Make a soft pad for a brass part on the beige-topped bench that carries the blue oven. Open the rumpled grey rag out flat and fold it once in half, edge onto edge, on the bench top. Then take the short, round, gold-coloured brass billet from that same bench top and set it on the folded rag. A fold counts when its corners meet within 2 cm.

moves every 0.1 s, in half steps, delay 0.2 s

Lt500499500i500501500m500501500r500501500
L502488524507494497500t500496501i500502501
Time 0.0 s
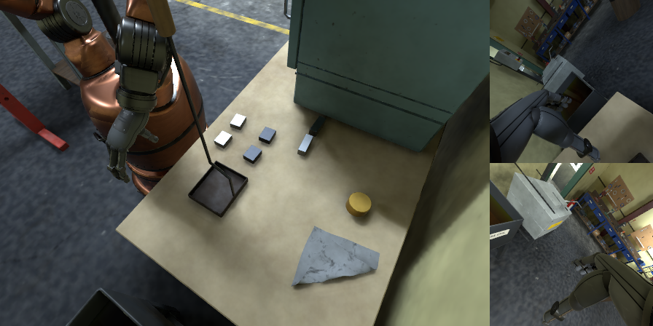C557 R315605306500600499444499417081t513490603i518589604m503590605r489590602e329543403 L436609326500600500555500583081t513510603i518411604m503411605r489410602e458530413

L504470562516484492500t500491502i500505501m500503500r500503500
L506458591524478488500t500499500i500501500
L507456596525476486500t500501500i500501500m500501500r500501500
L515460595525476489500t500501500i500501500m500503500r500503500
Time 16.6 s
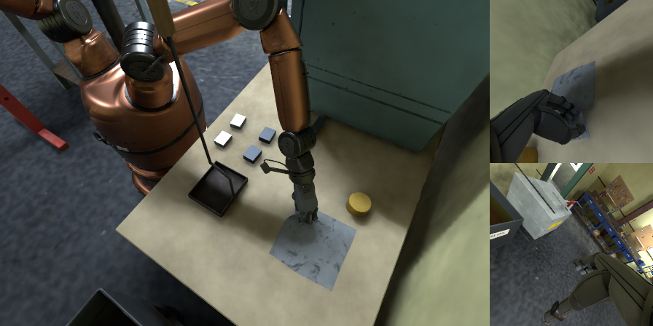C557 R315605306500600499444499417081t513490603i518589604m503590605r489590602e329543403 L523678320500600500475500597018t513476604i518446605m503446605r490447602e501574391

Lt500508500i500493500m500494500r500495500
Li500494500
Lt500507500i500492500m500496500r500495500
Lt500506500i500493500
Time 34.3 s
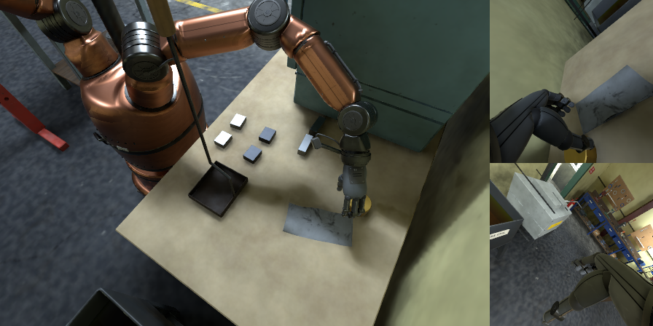C557 R315605306500600499444499417081t513490603i518589604m503590605r489590602e329543403 L550662322500600497495503600063t512499605i518423606m503424606r490424602e506590403

L537502507498478499500
Li500498499
hold
hold
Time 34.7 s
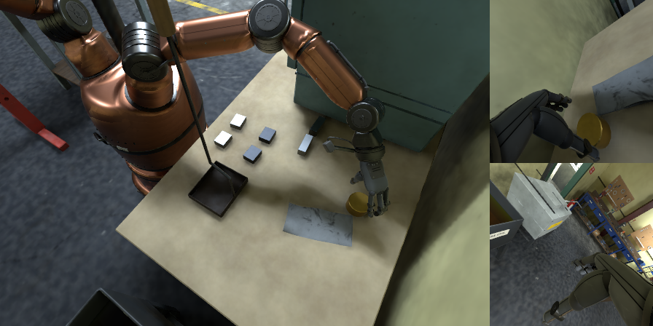C557 R315605306500600499444499417081t513490603i518589604m503590605r489590602e329543403 L562663324501600495472505596081t512510603i518412605m503411605r490411602e506592401

L502518501t501499500i500499500m500501500r500502500
L502538501t501495502i500501501m500503501r500503500
L500544500t500497501i500499500m500504500r500503500
L500538500t500497501i500501500m500504500r500503500
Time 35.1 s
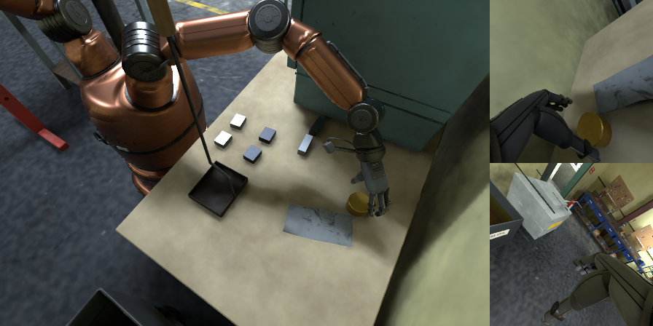C557 R315605306500600499444499417081t513490603i518589604m503590605r489590602e329543403 L562664324502600495472505596081t512510603i518414605m503410605r490411602e506592401

L500536500t500494501m500501500
L500532500t500499500i500501500m500501500
L500520500m500501500
hold
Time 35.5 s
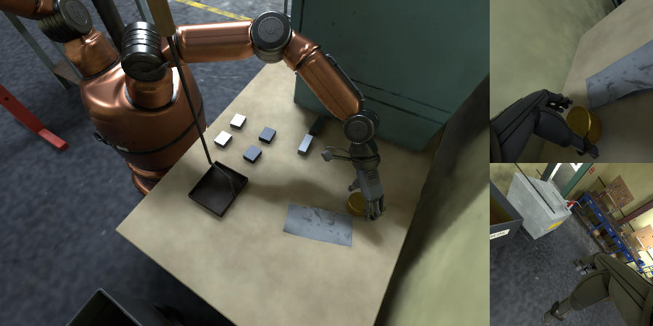C557 R315605306500600499444499417081t513490603i518589604m503590605r489590602e329543403 L562673324502600495472505596078t513506605i517416606m503415605r490415602e507599400

Lt500501500
hold
hold
hold
Lt500495500i500504500m500505500r500504500
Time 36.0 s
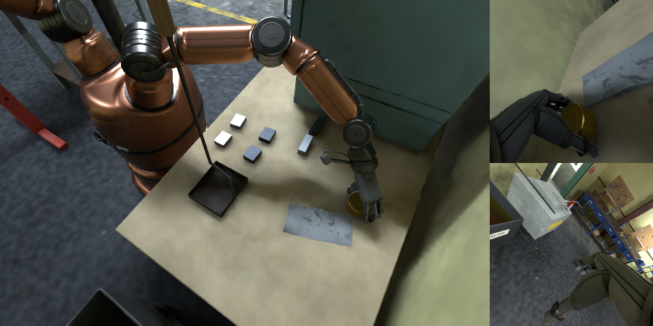C557 R315605306500600499444499417081t513490603i518589604m503590605r489590602e329543403 L562676324502600495472505596078t513506605i517416606m503415605r490415602e507601400

hold
Li500504500m500505500r500504500
Lt500497499i500503499m500505500r500504500
Lt500496500i500504500m500505500r500504500
Lt500495500i500504500m500505500r500504500
Lt500494500i500505500m500505500r500505500
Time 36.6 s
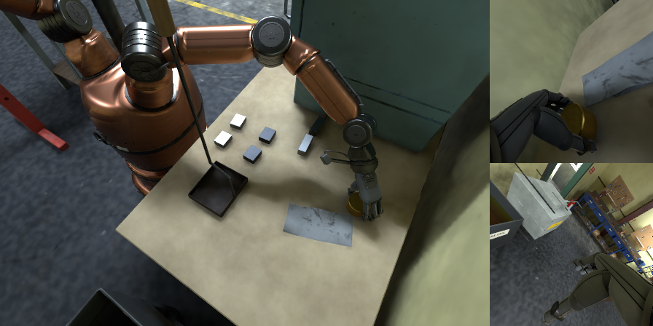C557 R315605306500600499444499417081t513490603i518589604m503590605r489590602e329543403 L562676324502600495472505596067t513501605i517421606m503421605r490420602e507601400

Lt500499500m500505500r500505500
Li500504500m500505500r500505500
Li500505500m500505500r500505500
Li500505500m500499500r500505500
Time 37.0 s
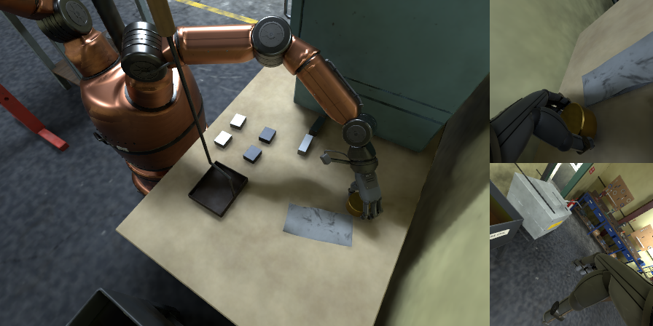C557 R315605306500600499444499417081t513490603i518589604m503590605r489590602e329543403 L562676324502600495472505596058t513497604i517427605m503428605r490426602e507601400

Li500505500m500499500r500505500
Lt500491501i500503500m500502500r500505500
Lt501475498i500511499m500508499
Lt502461493i500520497m500512498
Lt503458490i500523495m500513497
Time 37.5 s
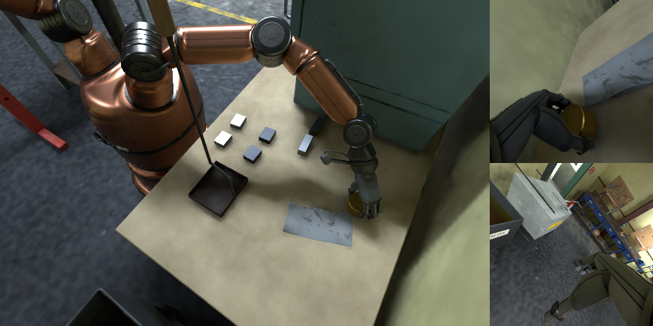C557 R315605306500600499444499417081t513490603i518589604m503590605r489590602e329543403 L562676324502600495472505596056t513498604i517431605m503429605r490433602e507601399

Li499524495m501514497r500506499
Lm501514497
Lr500506499
hold
hold
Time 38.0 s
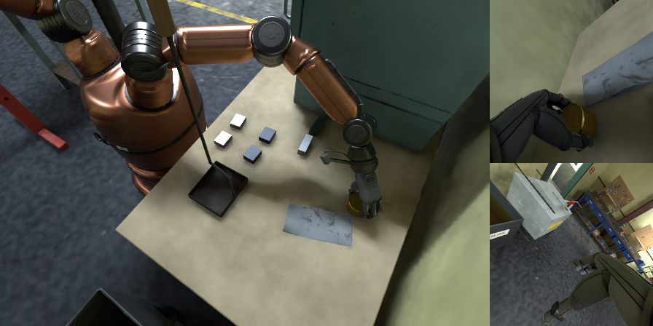C557 R315605306500600499444499417081t513490603i518589604m503590605r489590602e329543403 L562676324502600496472505596052t513495605i517431605m503430605r489435602e507601400

L499486502
L499470502
L492450497
L479440492498502499500
L456450483500506500500e492442504
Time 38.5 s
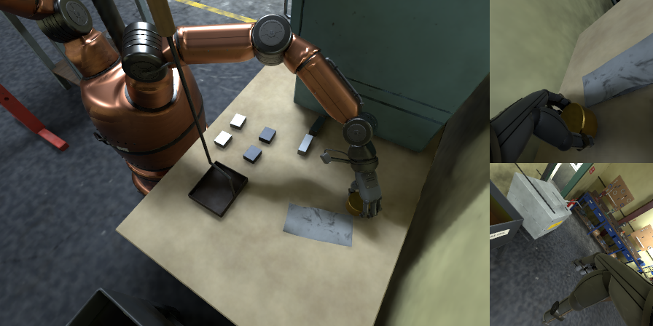C557 R315605306500600499444499417081t513490603i518589604m503590605r489590602e329543403 L562674324501600496472504596052t514495605i517431605m503430605r489436602e507599400

L434470475500508500500e493448500
L423486469500510500500e492458497
L422492468500512500500e492462487
R499498502 L422494468500512500500
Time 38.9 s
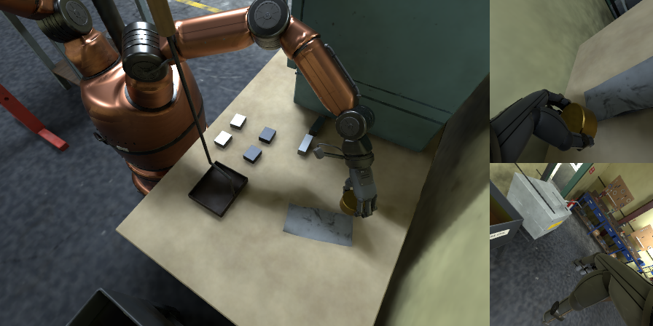C557 R315605306500600499444499417081t513490603i518589604m503590605r489590602e329543403 L554666320501600495476505597052t514495605i517431605m503430605r489436602e506588401

L426498469500512500500
L451516479t500459489r501506499
L479532492500504500500
L493524500
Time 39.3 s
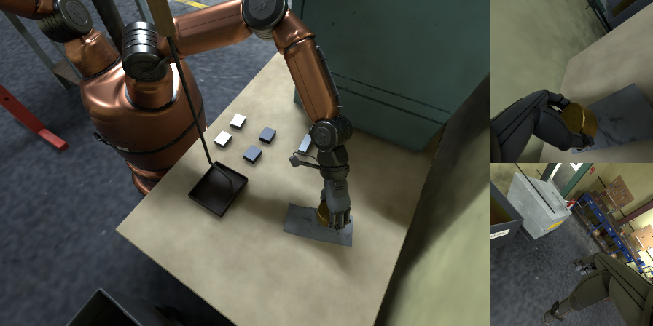C557 R315605306500600499444499417081t513490603i518589604m503590605r489590602e329542403 L537666313501600495484505599052t514495605i517431605m503430605r489436602e504581398

L497504500
hold
hold
hold
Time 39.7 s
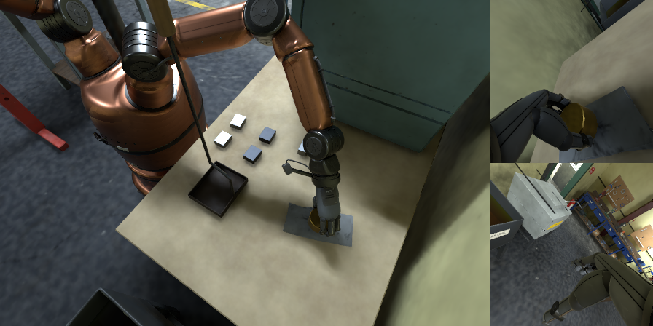C557 R315605306500600499444499417081t513490603i518589604m503590605r489590602e329542403 L534671312501600495486505599052t513495605i517431605m503430605r489436602e504584396

hold
L500492500
L502492501
hold
L499492502
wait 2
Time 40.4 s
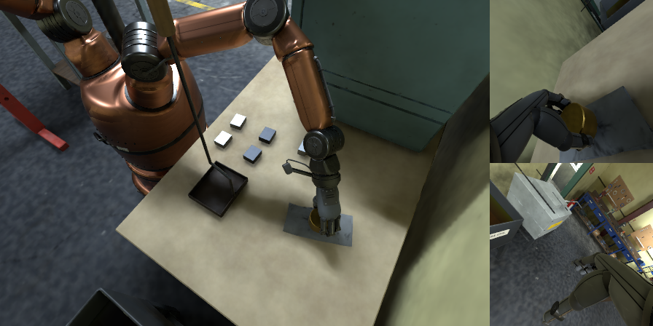C557 R315605306500600499444499417081t513490603i518589604m503590605r489590602e329542403 L535671312501600495486505599052t513495605i517431605m503430605r489436602e504584397

L499496502
L499500502
L499504502
L500504500
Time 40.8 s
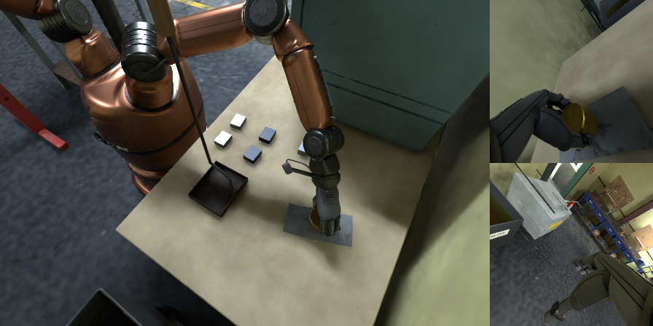C557 R315605306500600499444499417081t513490603i518589604m503590605r489590602e329542403 L534671312501600495486505599052t513495605i517431605m503430605r489436602e504584397

L500504500
L500502500t499459489i500524495
L500502500
L499504502
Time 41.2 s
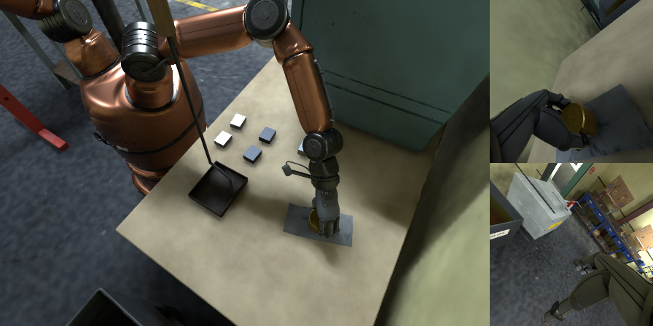C557 R315605306500600499444499417081t513490603i518589604m503590605r489590602e329542403 L534674312501600495486505599052t513495605i517431605m503430605r489436602e505585396

L499504502
L499504502
L499502502
L500494500
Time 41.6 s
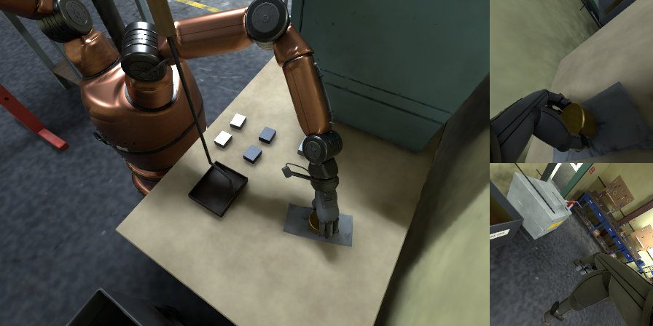C557 R315605306500600499444499417081t513490603i518589604m503590605r489590602e329542403 L534675312501600495486505599052t511495605i518431605m503430605r490436602e505587396

Lt503459490r501506499
hold
hold
hold
hold
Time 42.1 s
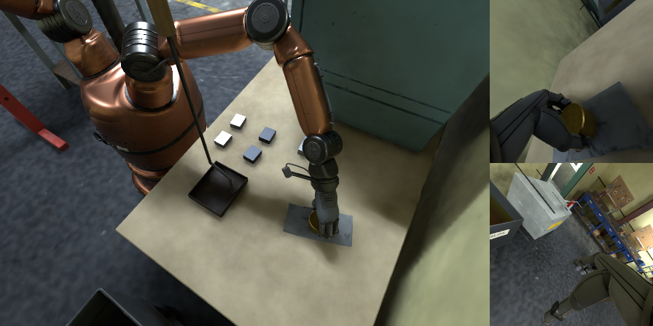C557 R315605306500600499444499417081t513490603i518589604m503590605r489590602e329542403 L534675312501600496486504599052t512495605i518431605m503430605r490436602e505587396

L499496502
L500502503t502468494i499518497m500510498r500504499
Lt500489500i500506500m500504500r500501500
Lt500501500i500499500m500499500r500499500
Lt500503500i500497500m500497500r500497500
Lt499504500i500495500m500495500r500495500
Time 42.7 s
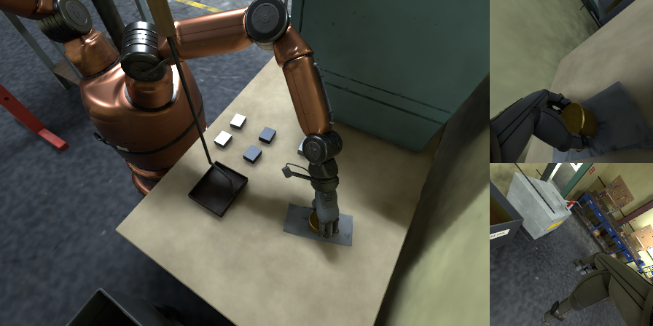C557 R315605306500600499444499417081t513490603i518589604m503590605r489590602e329542403 L534675312501600495486505599053t512496605i518431605m503430605r490435602e505587396

Lt500514498i500484499m500483499r500480500
L500500500t500510499i500488500m500486500
Lt501506500i500491500m500492500
Lt500500501
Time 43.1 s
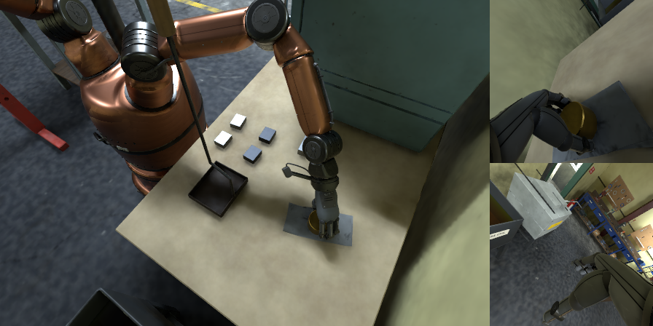C557 R315605306500600499444499417081t513490603i518589604m503590605r489590602e329542403 L535676312501600495486505599067t512502604i518423606m503422606r490428603e505587396

hold
Lt500498501m500501500
hold
hold
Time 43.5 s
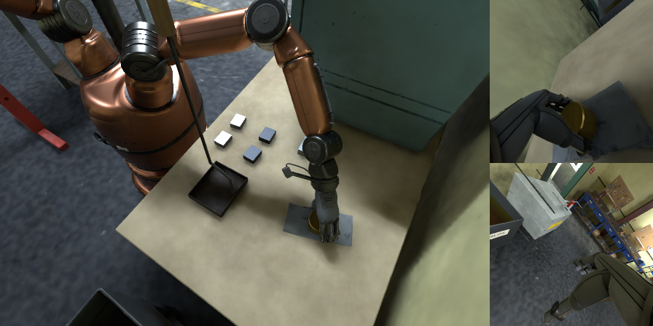C557 R315605306500600499444499417081t513490603i518589604m503590605r489590602e329542403 L535676312501600495486505599081t512508604i518415606m503414606r490414602e505587396

hold
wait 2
L498500499
hold
hold
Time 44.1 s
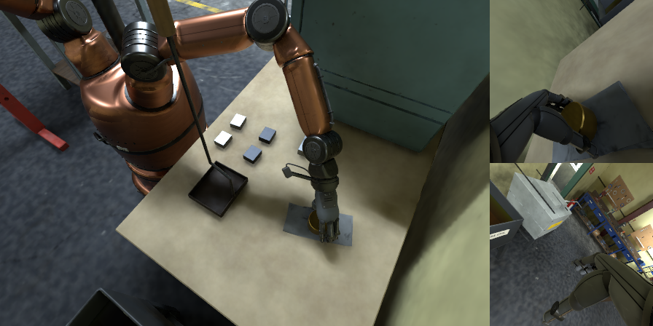C557 R315605306500600499444499417081t513490603i518589604m503590605r489590602e329542403 L535676312501600495486505599079t512507604i518416606m503415605r490414602e505587396

hold
L499472502
L499446502
L500434507
L498434516
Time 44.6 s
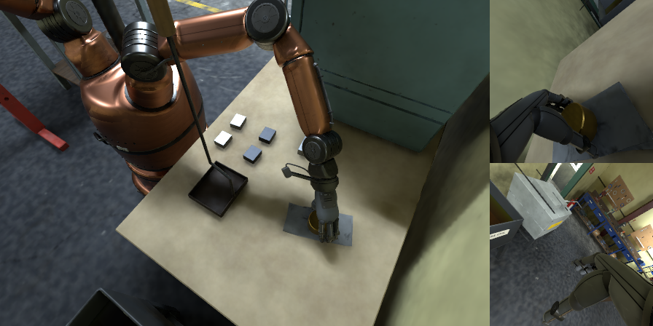C557 R315605306500600499444499417081t513490603i518589604m503590605r489590602e329542403 L534674312501600495486505599079t512506604i518416606m503415606r490414602e505586396

L494432533
L492432549
L491432560
L491438560
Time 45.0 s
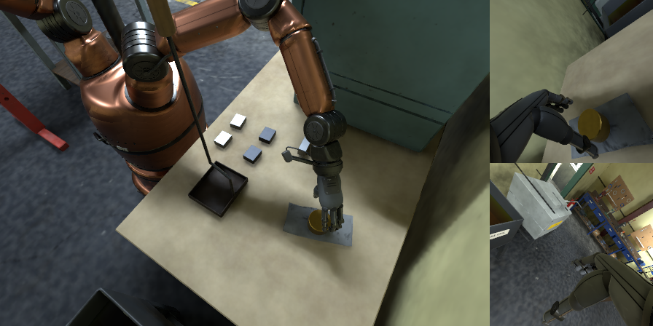C557 R315605306500600499444499417081t513490603i518589604m503590605r489590602e329542403 L534659316501600495486505599079t512506604i518416606m503415606r490414602e502575401

L495462538
L498486513
hold
hold
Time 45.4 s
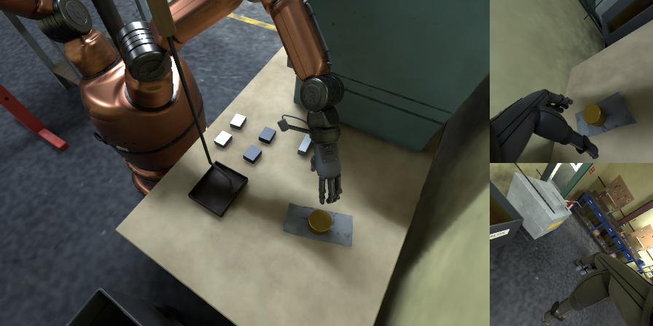C557 R315605306500600499444499417081t513490603i518589604m503590605r489590602e329542403 L532647327501600495486505599079t512506604i518416606m503415606r490414602e497566412

L502500501
hold
L502500501
L502500501
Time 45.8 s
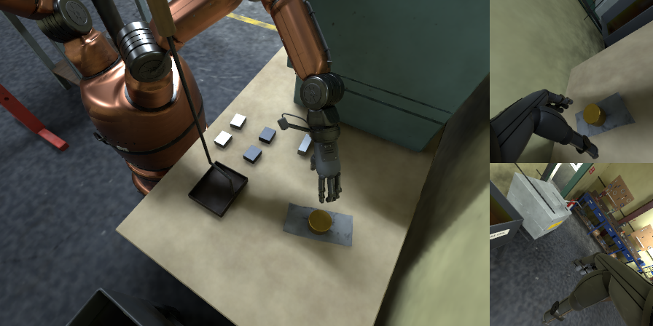C557 R315605306500600499444499417081t513490603i518589604m503590605r489590602e329542403 L532647327501600495486505599079t512506604i518416606m503415606r490414602e497566413

hold
hold
hold
hold
hold
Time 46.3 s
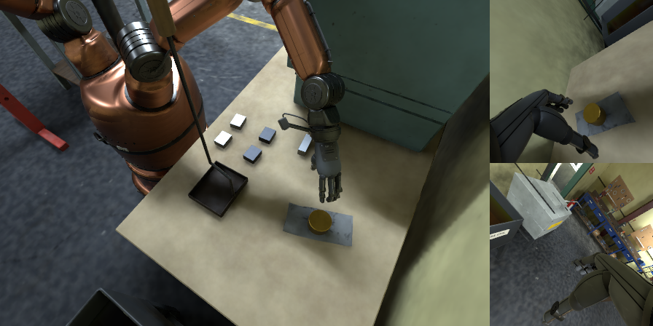C557 R315605306500600499444499417081t513490603i518589604m503590605r489590602e329542403 L532647327501600495486505599079t512506604i518416606m503415606r490414602e497566413

hold
hold
hold
hold
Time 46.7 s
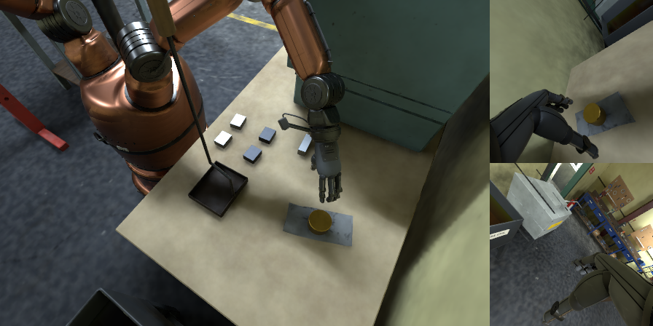C557 R315605306500600499444499417081t513490603i518589604m503590605r489590602e329542403 L532647327501600495486505599079t512506604i518416606m503415606r490414602e497566413

done
